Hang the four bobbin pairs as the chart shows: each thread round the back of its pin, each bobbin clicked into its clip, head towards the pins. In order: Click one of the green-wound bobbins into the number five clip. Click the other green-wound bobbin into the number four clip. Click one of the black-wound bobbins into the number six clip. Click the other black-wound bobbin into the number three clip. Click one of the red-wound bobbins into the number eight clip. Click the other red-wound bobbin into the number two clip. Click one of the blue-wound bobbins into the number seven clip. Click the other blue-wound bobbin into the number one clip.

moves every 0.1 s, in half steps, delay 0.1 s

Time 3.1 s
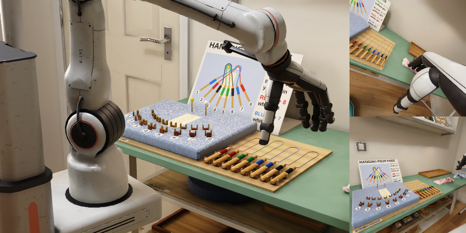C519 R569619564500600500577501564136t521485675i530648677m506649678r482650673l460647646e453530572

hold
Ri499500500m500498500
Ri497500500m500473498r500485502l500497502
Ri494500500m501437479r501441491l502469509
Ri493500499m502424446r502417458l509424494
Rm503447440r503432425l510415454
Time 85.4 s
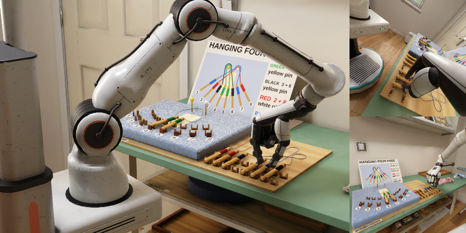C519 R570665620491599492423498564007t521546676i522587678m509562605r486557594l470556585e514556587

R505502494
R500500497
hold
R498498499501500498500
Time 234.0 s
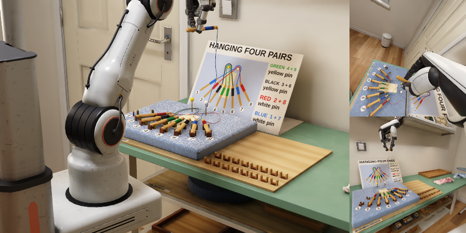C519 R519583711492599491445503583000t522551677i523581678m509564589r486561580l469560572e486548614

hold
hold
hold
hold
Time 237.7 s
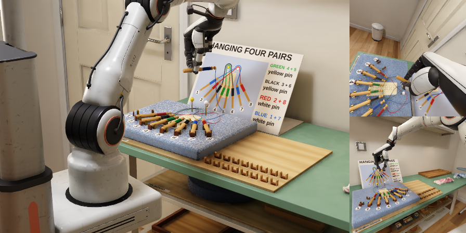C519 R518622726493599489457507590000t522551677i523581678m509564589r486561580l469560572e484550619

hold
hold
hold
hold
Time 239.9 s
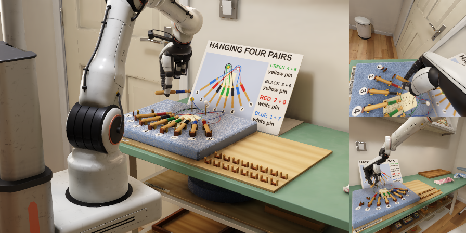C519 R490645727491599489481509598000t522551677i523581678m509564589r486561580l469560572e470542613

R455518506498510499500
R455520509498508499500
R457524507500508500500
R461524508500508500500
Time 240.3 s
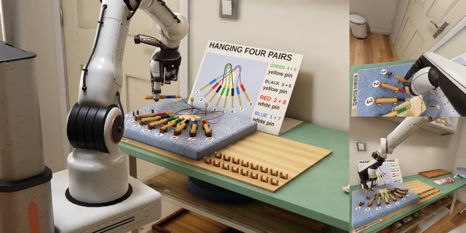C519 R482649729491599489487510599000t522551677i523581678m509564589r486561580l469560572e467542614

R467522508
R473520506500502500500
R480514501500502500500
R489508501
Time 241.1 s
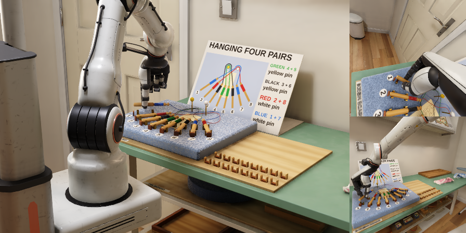C519 R474655731490599488491511599000t522551677i523581678m509564589r486561580l469560572e465543616

R500498497503502500500
R501502496
R502504494503502497500
R502508494504504495500
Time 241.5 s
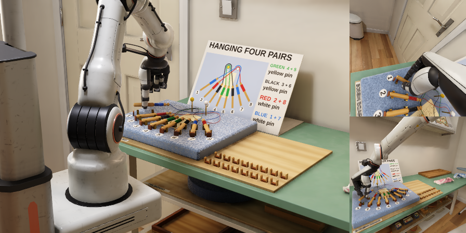C519 R474656731491599490493509599000t522551677i523581678m509564589r486561580l469560572e465542616

R502508494505504494500
R501508493505502497500
R500506494
R501506496504500501500
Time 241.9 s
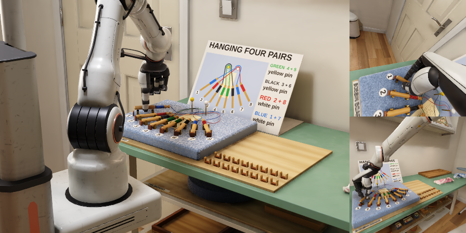C519 R474658731493600493494507600000t522551677i523581678m509564589r486561580l469560572e464542615

R501508496506500500500
R501508496
R500506497503500500500
R500508497
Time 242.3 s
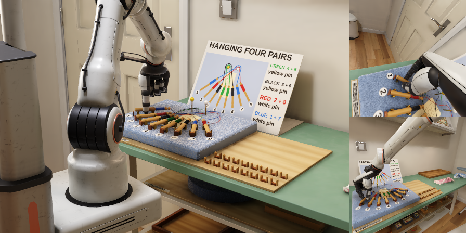C519 R475660731493600496494504600000t522551677i523581678m509564589r486561580l469560572e464542614

R500508497503500500500
R498506499
R498502499
R498502499
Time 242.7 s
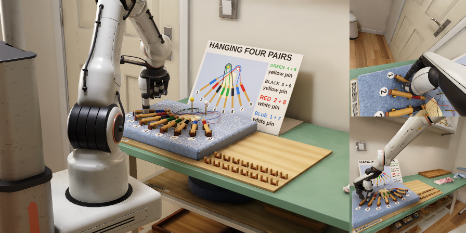C519 R474662731493600497494503600000t522551677i523580678m509564589r486561580l469560572e464542615

R500502497
R500504497
hold
R500504497
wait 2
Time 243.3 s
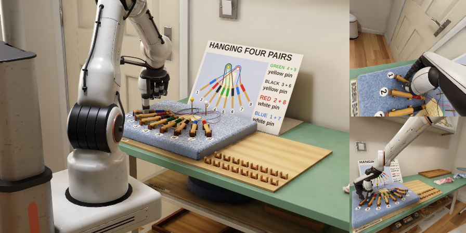C519 R474662731493600497494503600000t522551677i523581678m509564589r486561580l469560572e464542615

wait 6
R500502497
hold
hold
R500498497
hold
hold
hold
Rt501510497i501491497
Rt500502500i500498500
Rt500499500i500501500
Rt500499500i500501500
Rt500498499i500502499
Rt501498500i500502500
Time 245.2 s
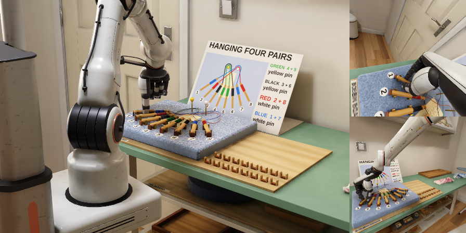C519 R474662731493600497494503600003t521549677i523583678m510564589r486561580l469560572e464542615

Rt500494500i499507500m500498504r500499502l501498503
Rt500495500i499507500m500499506r501495505l500498505
Rt499497500i498507500m499498511r500497508l501497508
Ri499505500m499500507r500499505
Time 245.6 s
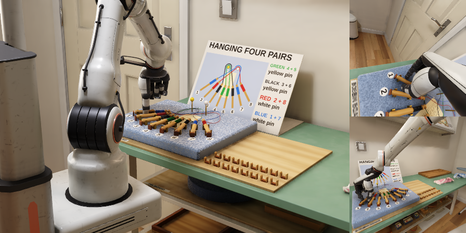C519 R474662731493600497494503600011t521544677i522589678m509562596r486557585l469557577e464542615

Ri499503500m499501506r500500504l500500504
Ri499501500m500500503r500500503l500500502
Ri499499500m500500503r500500503l500500502
Rm500500503r500500503l501500502
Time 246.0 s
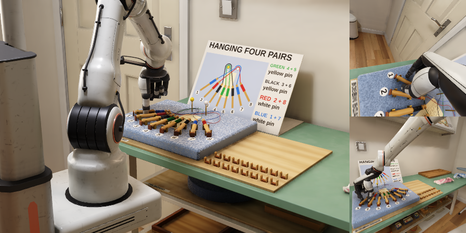C519 R474662731493600497494503600012t521544677i521592678m509562602r486557590l469556582e464542615

Ri499498500m500500503r500500503l501500502
Rt500505500i500496500m500500503r500500503l501499502
Rt500506500i500494500
Rt500506500i501494500
Rt500505500i501494500
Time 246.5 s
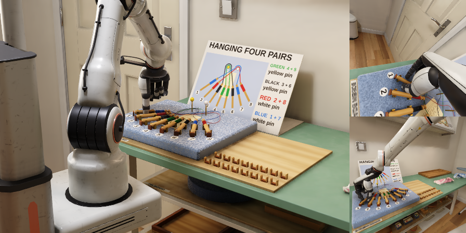C519 R474662731493600497494503600004t521549677i522586678m509562605r486557594l470555585e464542615

Rt500505500i501494500
Rt500500499i500494500
Ri500494499
Rt501507498i501494498m500500499r500500499
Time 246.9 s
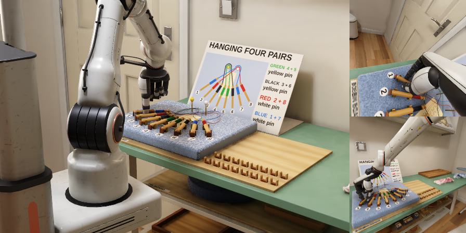C519 R474662731493600497494503600001t521549677i522581679m509562605r486557594l470555585e464542615

Rt501514496i502490496m500500496r500500496l500501497
Rt502519495i503486495m500499495l501500496
Rm500500495r500500496l501501496
R500498500m500500495r500500496l501501496
Rt501516495m500500496r500500496
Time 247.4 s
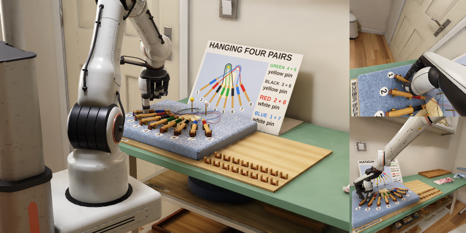C519 R475662730493600497495503600000t522552677i523581678m509562600r486557589l471556580e464542615

Rm500500496r500501496l500501497
Rm500500496r500501496l500501497
hold
Rm500500496r499501496l500501497
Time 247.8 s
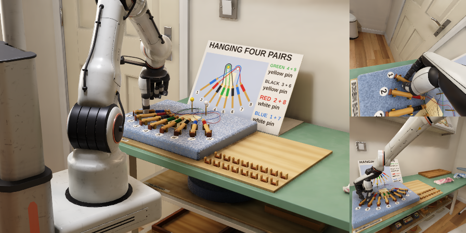C519 R475662730493600497495503600000t522552677i524581678m509562594r486558584l470558576e464542615

hold
Rm500501497r499502498l500501498
Rt501514496i501487496m500501497r500502498l500501498
R498500499t501513496i501489496m500501498
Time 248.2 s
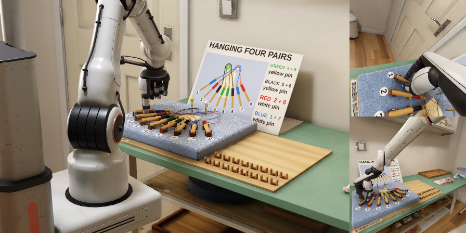C519 R475662730493600497495503600000t522552677i524581678m509563591r486559581l469559573e464542615

R498502499t501512497i501490497m500501499r500502499
Rt501511497i501491497
R501504498
Rt501510497i501492497
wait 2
Ri501493498
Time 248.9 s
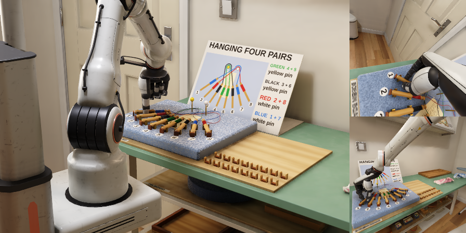C519 R474662731493600497494503600000t521551677i523581678m509564589r486561579l469560572e464542615

hold
hold
Rt501510498
hold
hold
hold
R501498498
hold
hold
hold
R500498497
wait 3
Rt501507498i501494498
Rt500503499i500498499
Rt500499500i500501500
Rt500499500i500501500
Rt500498500i500502500
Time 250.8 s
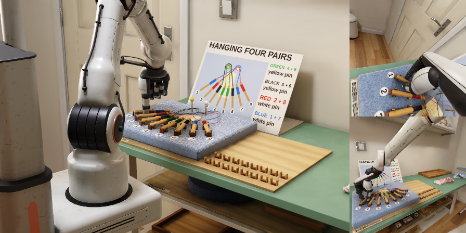C519 R475662730493600497494503600003t521549678i523583678m509564589r486561579l469560572e464542615

Rt500498500i499502500
Rt500494500i499505500m500499502r500499501l500499501
Rt500496500i499506500m500497505r500498506l501498505
Rt500498499i499506500m500496507r500498505l500498504
Rm500499509r500498509l501498507
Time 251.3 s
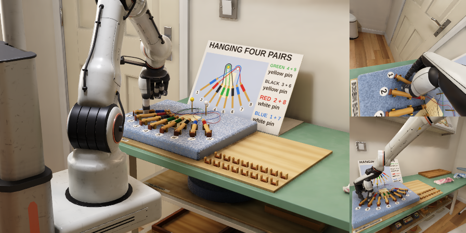C519 R475662730493600497494503600009t521545677i522589678m509561594r486559584l469558576e464542615

Rl500499505
Rt500501500m500500505r500499506l500500504
Rm499500503l500500502
Ri500499500m499500503r500500503l501500502
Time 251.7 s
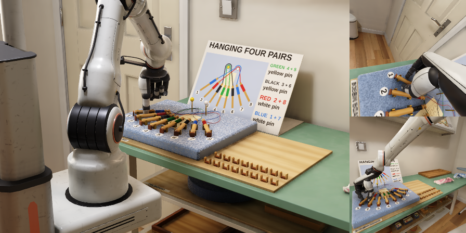C519 R475662730493600497494503600008t521546677i522590678m509561602r486557592l469557582e464542615

Rm499501503l501500502
Rm500501503l501500502
R500496497i500498500l500499501
R500494497l500499501
R500488497i500498500
R500482497i500498500
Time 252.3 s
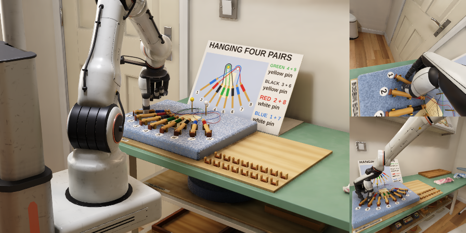C519 R475661730493600497494503600008t521546677i522588678m509562605r486557594l470556584e464542614

R501474498
R501470498
R501464498
R500460497
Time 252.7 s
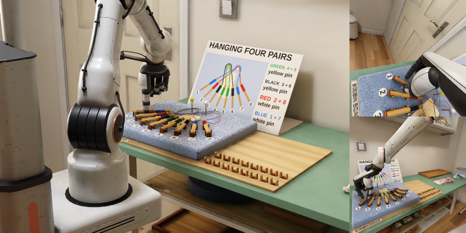C519 R475655730493600497494503600007t521546677i522587678m509562605r486557594l470556584e464540612

R500460497
R500464497
R500474497
hold
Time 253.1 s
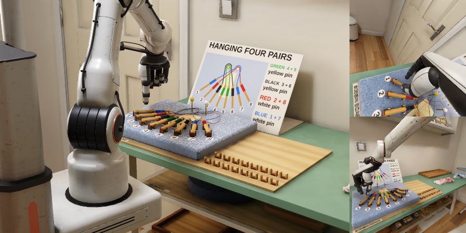C519 R475648730493600497495502600007t521546677i522587678m509562605r486557594l470556584e463539609

hold
hold
R504486490499496502500t500498500i499502500
R508470478499492502500t500492500i499507500
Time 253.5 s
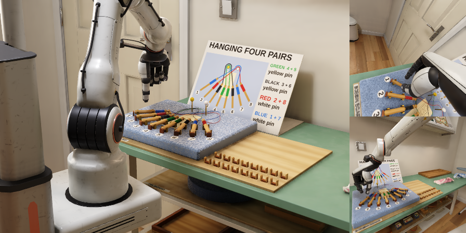C519 R475646729493600496493503600009t521545677i522588678m509562605r486557594l470556584e463539609

R516450463499488502500t500487500i499513500
R521440452499484502500t501484500i500516500
R526438446499482502500t500483500i500518500
R531446443499482502500t500483500i500517500
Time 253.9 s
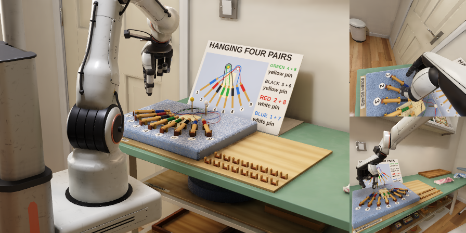C519 R479636721493600496483503598034t521528677i522605678m509562605r486557594l470556584e463535600

R541454440499480502500t500482500i500517500
R548462439497480500500t500482500i500517500
R549468437496482502500t500482500i500517500
R549470434497482503500t500483500i500517500
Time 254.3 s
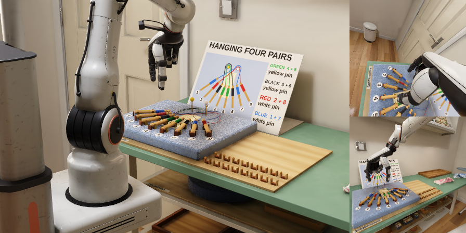C519 R490627706493600495467502594074t521502677i521632678m509562605r486557594l470556584e464533593

R552472434499482502500t500484500i500512500
R552476434497482500500t500485498i500514498
R554478435496482502500
R555478434496484502500
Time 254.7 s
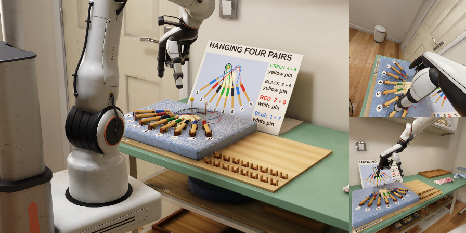C519 R500622695494600495456502590098t521485675i521647677m509562605r486557594l470556584e465532588

R555480434497484500500
R555482434497484500500
R555486434496486502500
R555488434496486502500
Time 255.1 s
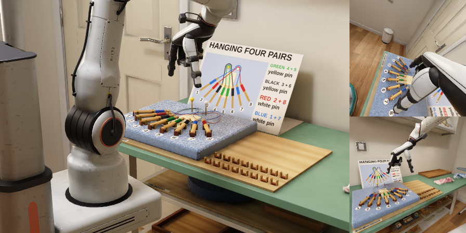C519 R513618679494600495446501584100t521484675i521648676m509562605r486557594l470556584e467532586

R555488434499486502500
R553488432499486502500
R553492432497488500500
R552496437497488500500
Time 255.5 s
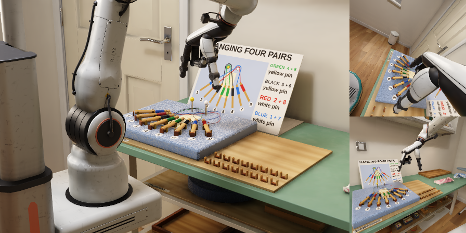C519 R523616667494600495439500579100t521484675i521648676m509562605r486557594l470556584e471533585

R549498444497490500500
R541500453496492502500
R531500464497494500500
R519500475497496500500
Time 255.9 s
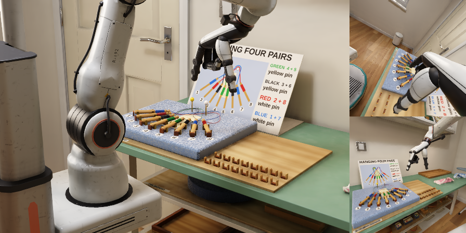C519 R532616657494600495434500575100t521484675i521648676m509562605r486557594l470556584e475534585

R510500485
hold
hold
hold
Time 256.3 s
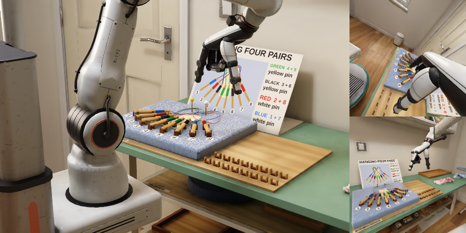C519 R534616655494600494433500574100t521484675i521648676m509562605r486557594l470556584e476534586

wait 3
R498500499
hold
R497498500
R498498499
hold
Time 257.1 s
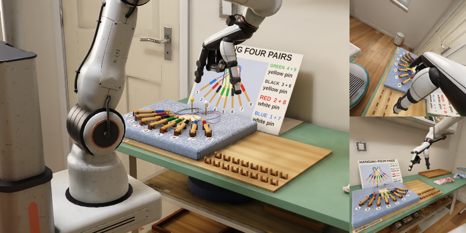C519 R533616656494600494433501574100t521484675i521648676m509562605r486557594l470556584e476534586

hold
hold
hold
hold
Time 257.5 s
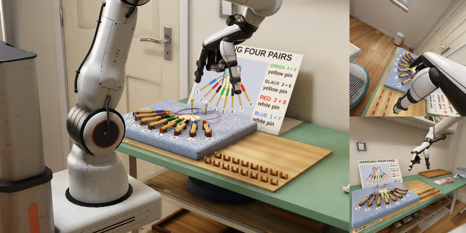C519 R533616656494600494433501574100t521484675i521648676m509562605r486557594l470556584e476534586

R498498499
hold
hold
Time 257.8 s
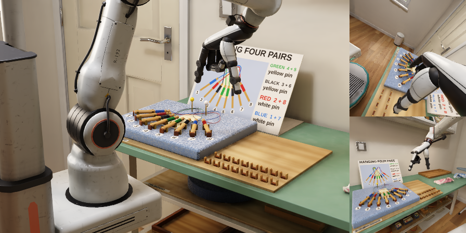C519 R533616656494600494433501574100t521484675i521648676m509562605r486557594l470556584e476534586

hold
hold
hold
hold
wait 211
done
